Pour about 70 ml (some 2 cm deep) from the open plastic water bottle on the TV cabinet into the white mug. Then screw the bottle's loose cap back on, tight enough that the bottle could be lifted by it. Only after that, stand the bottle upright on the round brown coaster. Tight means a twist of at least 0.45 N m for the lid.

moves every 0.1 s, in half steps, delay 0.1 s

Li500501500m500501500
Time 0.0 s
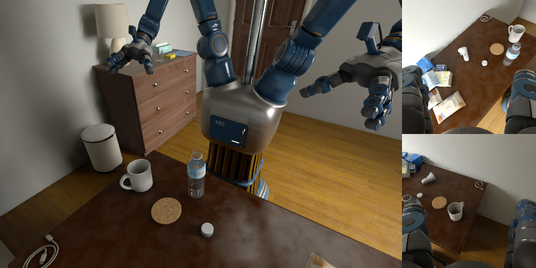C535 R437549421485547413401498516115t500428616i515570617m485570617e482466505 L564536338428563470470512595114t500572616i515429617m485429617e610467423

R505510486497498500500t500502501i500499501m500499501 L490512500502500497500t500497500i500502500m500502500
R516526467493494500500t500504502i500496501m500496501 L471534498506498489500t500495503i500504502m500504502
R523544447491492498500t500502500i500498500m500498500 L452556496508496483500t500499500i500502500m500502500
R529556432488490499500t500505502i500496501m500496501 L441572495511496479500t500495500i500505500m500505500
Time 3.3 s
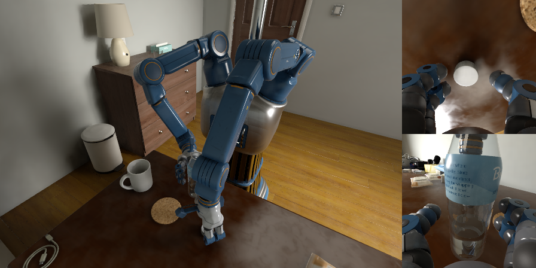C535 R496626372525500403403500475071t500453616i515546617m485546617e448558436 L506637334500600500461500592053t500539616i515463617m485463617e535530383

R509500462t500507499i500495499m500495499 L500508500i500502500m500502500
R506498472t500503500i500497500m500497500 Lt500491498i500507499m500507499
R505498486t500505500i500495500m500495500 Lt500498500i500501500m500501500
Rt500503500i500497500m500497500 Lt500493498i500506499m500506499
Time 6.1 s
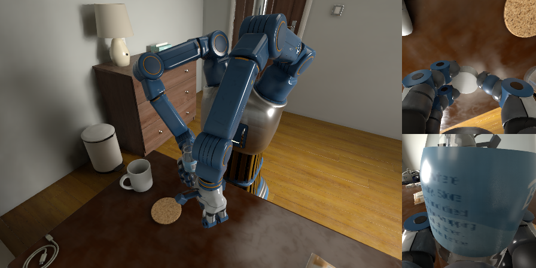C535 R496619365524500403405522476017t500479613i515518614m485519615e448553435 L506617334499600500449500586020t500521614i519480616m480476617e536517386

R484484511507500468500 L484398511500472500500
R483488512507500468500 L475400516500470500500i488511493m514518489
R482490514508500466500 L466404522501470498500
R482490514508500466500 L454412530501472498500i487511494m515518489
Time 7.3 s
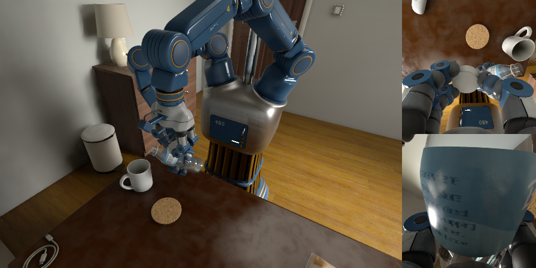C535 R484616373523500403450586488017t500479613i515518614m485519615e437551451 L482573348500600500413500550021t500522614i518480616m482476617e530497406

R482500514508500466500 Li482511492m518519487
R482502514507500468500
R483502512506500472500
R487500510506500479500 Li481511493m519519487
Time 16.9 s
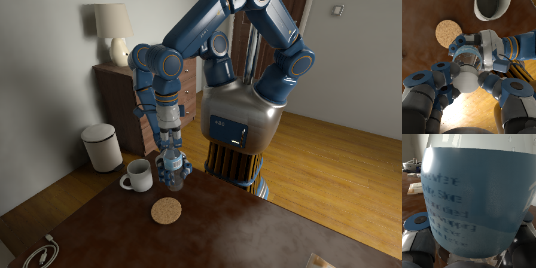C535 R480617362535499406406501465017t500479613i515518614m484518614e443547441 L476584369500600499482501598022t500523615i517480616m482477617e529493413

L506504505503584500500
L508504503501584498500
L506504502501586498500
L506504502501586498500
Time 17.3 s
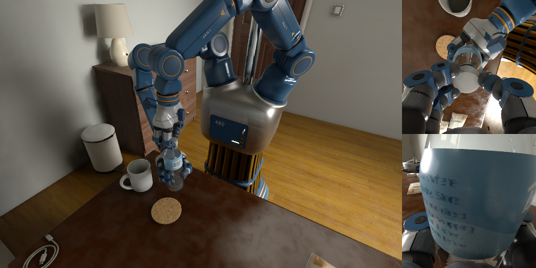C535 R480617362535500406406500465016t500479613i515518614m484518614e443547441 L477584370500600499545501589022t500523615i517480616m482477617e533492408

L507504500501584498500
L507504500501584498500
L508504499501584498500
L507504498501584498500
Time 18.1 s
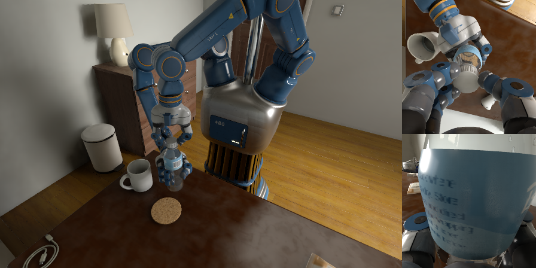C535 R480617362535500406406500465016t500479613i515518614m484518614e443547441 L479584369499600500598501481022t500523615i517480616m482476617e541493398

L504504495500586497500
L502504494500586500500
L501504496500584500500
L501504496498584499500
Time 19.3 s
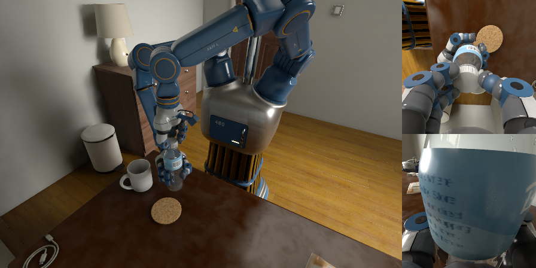C535 R480617362535500406406500465015t500480613i515518614m484518614e443547441 L478585367500600501455501411022t500523615i516479616m481477617e547502387

hold
hold
hold
Lt499487493i488510494m514516491
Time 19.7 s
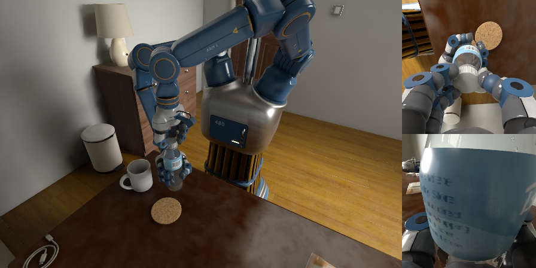C535 R480617362534500406406500466015t500480613i515518614m484518614e443547441 L477585367500600500447501415022t500523615i515479616m480477616e547503386

Lt500495498i498503499m505506498
Lt500501500i500499500m500499500
Lt500501500
Lt500502500i499498500m502497500
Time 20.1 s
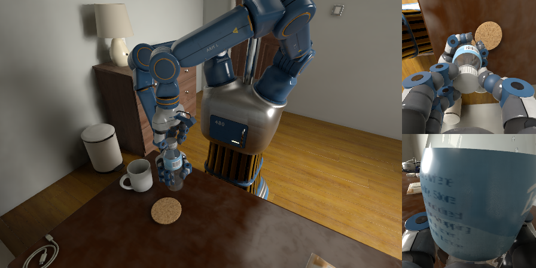C535 R480617362535500406406501465015t500480613i515518614m484517614e443547441 L477585367500600500447500415025t500524616i516477616m477477616e547503386

Lt500502500i499498500m502497500
Lt500507500i499494500m503493500
Lt500514500i499486501m505486501
Lt500513500i499483501m506486501
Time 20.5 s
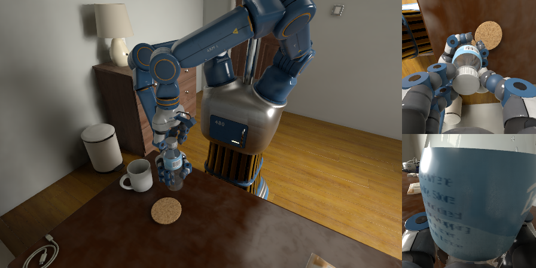C535 R480616362535500406406500465015t500480613i515518614m484517614e443547441 L477585367500600500446500416032t500528616i515474616m479473616e547503386

Lt500509500i500489501m504491501
Li500495500m503496500
hold
L502498501500498500500m501500500
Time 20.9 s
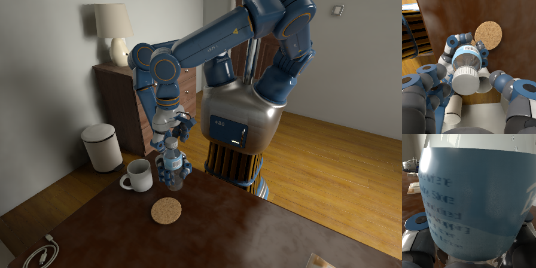C535 R480616362535500406406500465015t500480613i515517614m484517614e443547441 L477585367500600500446500416054t500539616i515462617m484462617e547503386

L504498501500486500500
Ri501491496m501492496 L504496501500472500500
L504496501500458500500
L503498502498444499500
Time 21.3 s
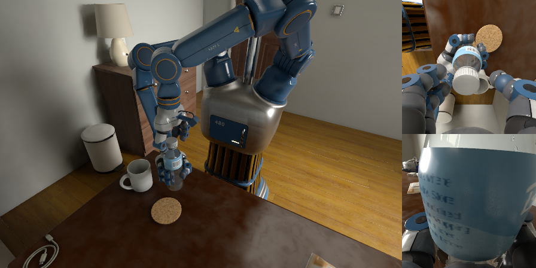C535 R480616362535500406406500465015t500480613i515517614m485517614e443547441 L478585367500600500464500407054t500539616i515462617m485462617e547501387

L503500502500438500500
L503498502500440500500
L502498504500440500500
L502500504500438500500
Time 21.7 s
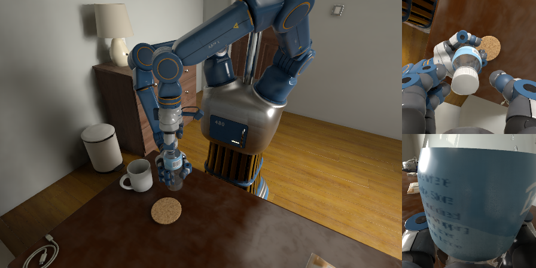C535 R480616362535500406406500465015t500480613i516517614m485517614e443547441 L479585367500600500505500400054t500539616i515462617m485462617e546499389

L502500504500438500500
L503498502500444500500
L502498501500466500500
hold
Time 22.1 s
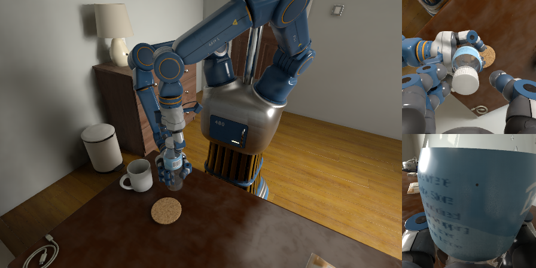C535 R480616362535500406406500465015t500480613i516517614m485517614e443547441 L479585368500600500547500412054t500539616i515462617m485462617e545497392

hold
Lt500498500i500502500m500503500
L500498503500500500500t500495500i500505500m500505500
hold
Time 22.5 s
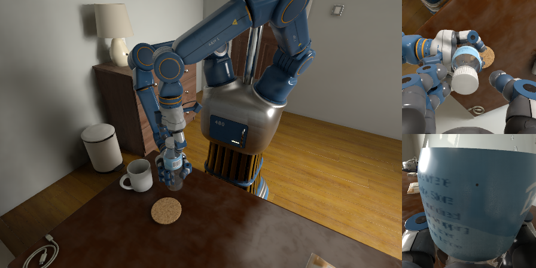C535 R480616362535500406406500465015t500480613i516517614m485517614e443547441 L479585368500600500549500413051t500538616i515463617m485464617e545497392

L500500500t500495500i500505500m500505500
Lt500495500i500505500m500505500
Lt500495500i500505500m500505500
Lt500495500i500505500m500505500
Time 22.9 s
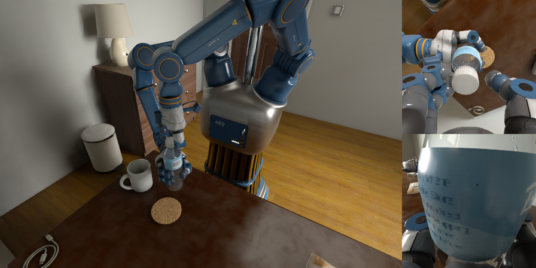C535 R480616362535500406406500465015t500480613i516517614m485517614e443547441 L479585368500600500549500413040t500532616i515469617m485469617e545497392

Lt500495500i500505500m499500500
Lt500495500i500505500m500499500
Lt500495500i500505500
Lt500495500i500505500
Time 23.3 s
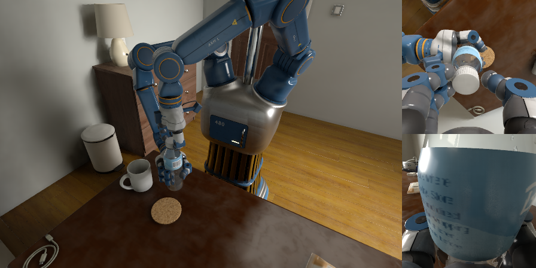C535 R480616362535500406406500465015t500480613i516517614m485517614e443547441 L479585368500600500549500413033t500527616i515473617m485469618e545497392

Lt500495500i500505500
Lt500495500i501500500
Lt500498499i500503499m500503499
Lt500492495i500508496m500509497
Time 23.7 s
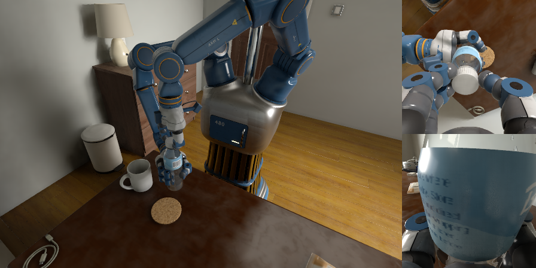C535 R480616362535500406406500465015t500480613i516517614m485517614e443547441 L479585368500600500549500413028t500523616i515475618m485469618e545497392

Lt500487492i499513494m500514495
hold
Lm501512496
hold
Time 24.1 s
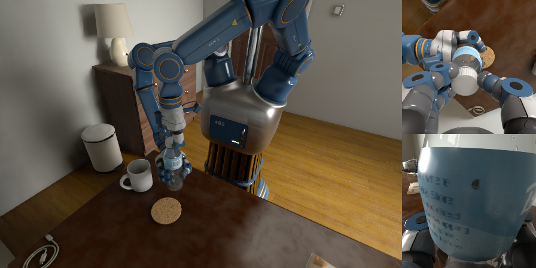C535 R480616362535500406406500465015t500480613i516517614m485517614e443546441 L479585368500600500549500413024t500521615i516478617m484471617e545497392

Lm502511496
hold
hold
hold
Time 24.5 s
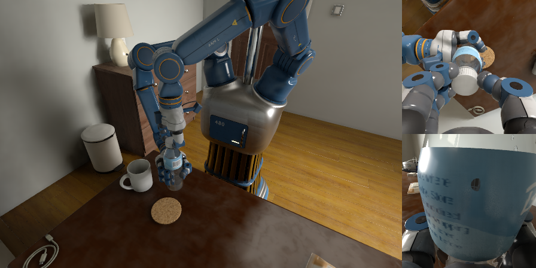C535 R480616362535500407407500465015t500480613i516517614m485517614e443546441 L479585368500600500549500413024t500521615i516478617m484471617e545497392

L502496501
L502494501
hold
hold
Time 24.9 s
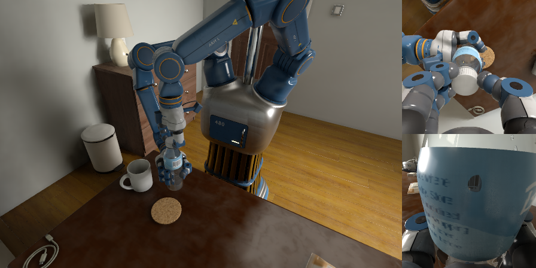C535 R480616362535500406406500465015t500480613i516517614m485517614e443546441 L479585368500600500549500413024t500521615i516478617m484471617e545497392

L500496500500526500500i497510496m503511496
L498496499500554500500
L497498498500564500500t500487492i497511494m505513495
L497498498500564500500t500485491i497510494m508515494
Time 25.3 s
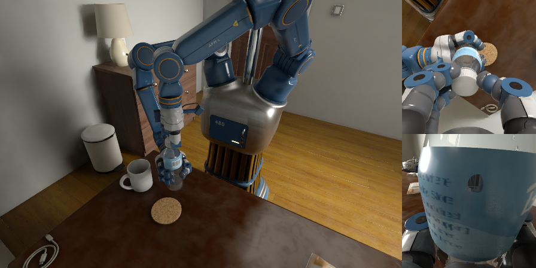C535 R480616362535500406406500465015t500480613i516517614m485517614e443546441 L479585368500600500524500403021t500520614i515481616m480472617e545498391

L497496500500564500500t500484490i497511494m511515493
L496496502500562500500t500486491i497508496m515516493
L496496502499556502500t500486492i496507497m518517493
L496496502499548502500m520516493
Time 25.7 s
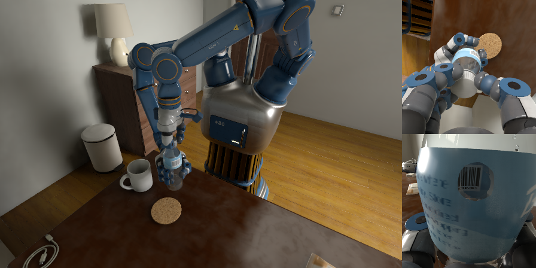C535 R480616362534500406406501466015t500480613i516517614m485518614e443547441 L479585367501600500479500402016t500518613i516484614m474474616e547500388

L498496503500530500500i494508496m522516492
hold
Li491509495m524516491
Lt499488492m526516491
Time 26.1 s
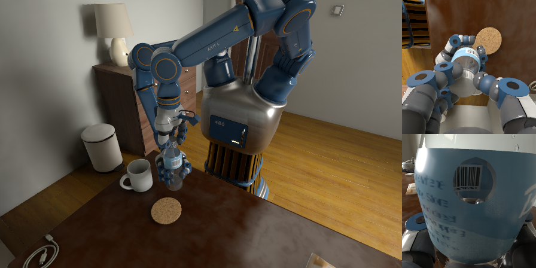C535 R480616362534499406406500466015t500480613i516517614m486518614e443547441 L478585367500600500463500407015t500517613i517484615m473474616e547501387

Ri499492495m499492496 L499496504502506501500
L499496504502518501500t499488492i489509495m528516490
L499498504500530500500
L499498504500522500500t499488492i488509494m529516489
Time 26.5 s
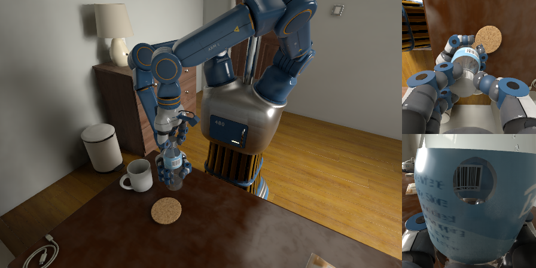C535 R480616362534500406406500466014t500481613i516517614m485518614e443547441 L478585367500600499453499412015t500517613i516483616m473475616e547502386

hold
L499496504t499488492i488510493m529515490
Lt499488492i488510493
Lt499491494i492508494m522515492
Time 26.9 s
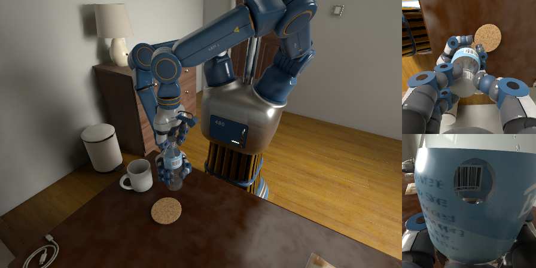C535 R480616362534500406406500466014t500481613i516517614m485518614e443547441 L478585367500600499451499413015t500517613i515483616m472475616e547502386

Lt500497499i498503499m506507498
Lt500501500i500499500m500499500
Lt500501500m501498500
L499498504503504500500t500502500i500498500m502497501
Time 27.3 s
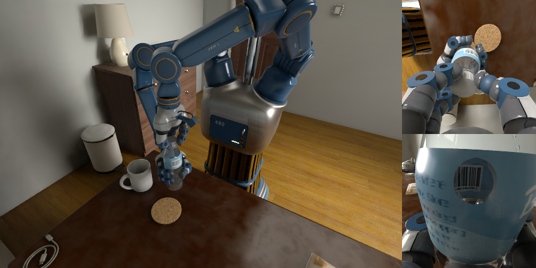C535 R480616362534500406406500466014t500481613i516517614m485518614e443547441 L478585367500600499450499413017t500518614i516482616m470475615e548502386

Lt500502499i499498499m502497500
Ri499492496 Lt500507500i499492500m502494500
Lt500516501i499483501m507488501
Lt500522501i498479501m508487502
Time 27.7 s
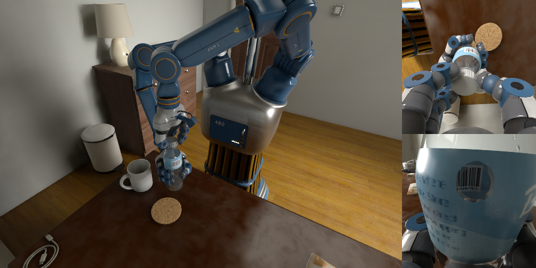C535 R480617362535500406406500465014t500481613i515517614m485518614e443547441 L478585367500600501449500414030t500525614i516476616m473469616e547502386

Lt500516501i499484501m507492501
Lt500507501i500492501m507497501
Li500498500m506501500
L502494501
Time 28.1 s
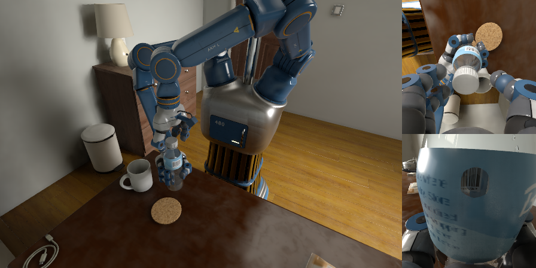C535 R480616362535500406406500465014t500481613i515517614m485518614e443547441 L478585367500600501449500414055t500540615i515462617m481461617e547502386

L503474500i500501500
L505452496497500500500
L516444489491500506500
R500498500500502500500 L526446479483500512500
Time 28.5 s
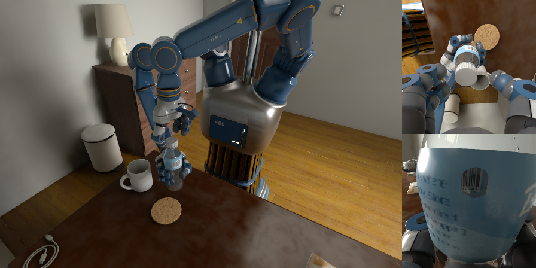C535 R480616362535500406406500465014t500481613i515517614m485518614e443547441 L479578366499600499449498414054t500539616i515462617m484462617e549499387

R497498490500510500500 L539458469478500519500
R490498480500518500500 L548472461475500519500
R486500469500526500500 L548482456474500521500
R482500464500532500500 L547486458473500522500
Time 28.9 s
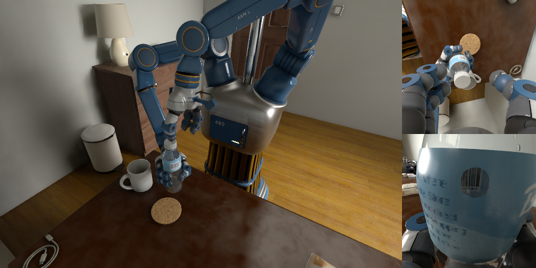C535 R478616358523500403403500477014t500481613i515517614m485518614e444549440 L489569358484596479451473417054t500539616i515463617m484462617e565486391

R481498463499536502500 L549486459473500519500
R481498463502536501500 L549484459473500519500
R481502463500536500500 L546486462474500521500
R481508465500536500500 L541488466478500519500
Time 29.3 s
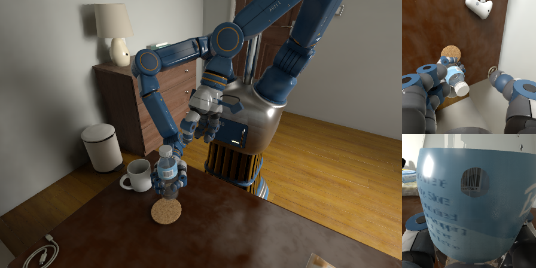C535 R475617350500500400400500500014t500481613i515517614m485518614e446552438 L498567349471587461456452424054t500539616i515463617m484463617e574479396

R483516469500536500500 L533490473482500514500
R484520475500534500500 L525492481487500510500
R488522486500530500500 L512496491
R493520492500522500500e518540496
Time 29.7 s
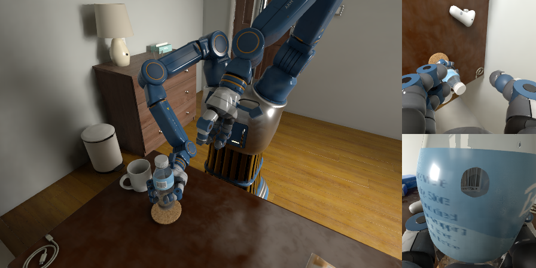C535 R471621344471500404404500529014t500481613i515517614m485518614e453562432 L505565344462579452462439430054t500539616i515463617m484463617e580475400

R498520496500512500500e508536506 L500500500
R497520500e503530510
R500512500
hold
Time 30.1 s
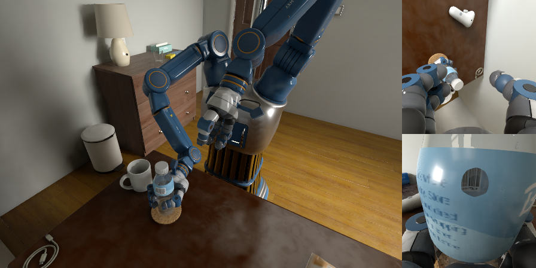C535 R470625343466500406406500534014t500481613i515517614m485518614e454568434 L505565344462579452462439430054t500539616i515463617m484463617e579475400

hold
hold
hold
hold
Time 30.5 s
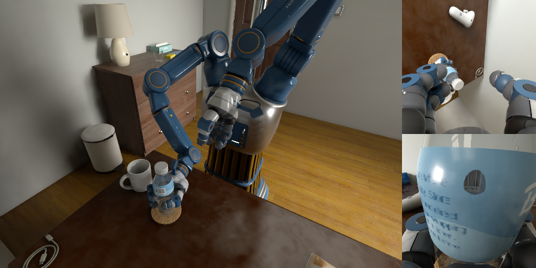C535 R470625343466500406406500534014t500481613i515517614m485518614e454568434 L505565344462579452462439430054t500539616i515463617m484463617e579475400

L500502500
hold
hold
hold
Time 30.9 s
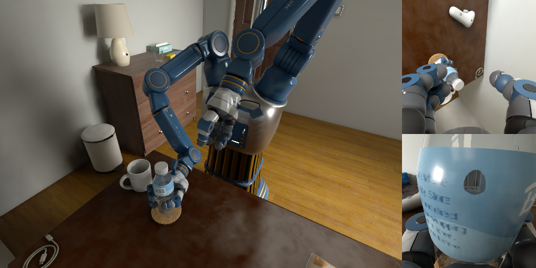C535 R470625343466500406406500534014t500481613i515517614m485518614e454568434 L505565344462579452462439430054t500539616i515463617m484463617e579475400

Rt500507496i500496499m500496499
Rt500501500i500499500m500499500
Rt500499500i500501500m500501500
Rt500499499i500501499m500501499
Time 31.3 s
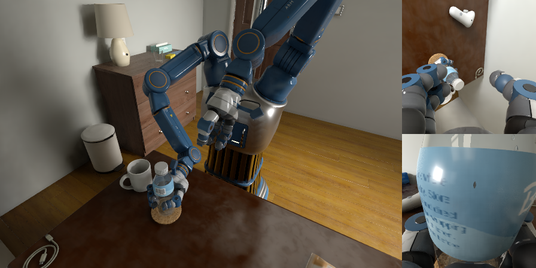C535 R470625343466500406406500534018t500478614i515519615m485519615e454568434 L505565344462579452462439430054t500539616i515463617m484463617e579475400

Rt500499499i500501499m500502499
Rt500499499i500502500m500502500
Rt500491501i500511502m500511502
Rt500482501i500520502m500521502
